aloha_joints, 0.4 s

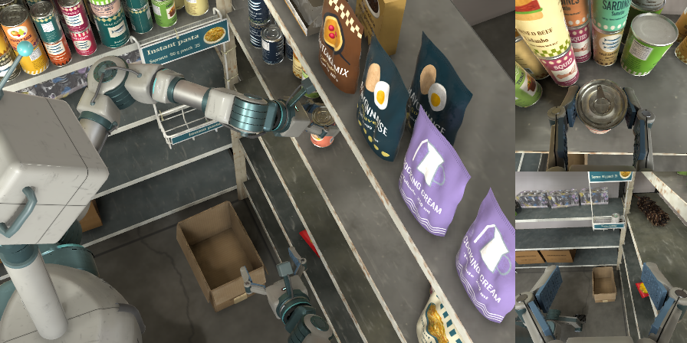R joints 126 34 -133 118 -137 -21 50, 431 46 995, 0 94 -35, 100 0 1, 96. L joints 109 53 -90 103 -124 64 58, 669 265 1076, 81 -1 -58, 0 -100 1, 52. Torso joints 279. Base. Camera 211 -530 2419, 17 47 -86, 92 -39 -3
[1.897, 0.928, -1.573, 1.804, -2.170, 1.124, 1.018, 0.54, 2.198, 0.592, -2.320, 2.057, -2.386, -0.367, 0.880, 1.00, 0.279, 0.000, 0.000, 0.000]

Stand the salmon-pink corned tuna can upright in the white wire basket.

[1.919, 0.923, -1.557, 1.793, -2.141, 1.146, 0.994, 0.44, 2.198, 0.592, -2.320, 2.057, -2.386, -0.367, 0.879, 1.00, 0.279, 0.000, 0.000, 0.000]
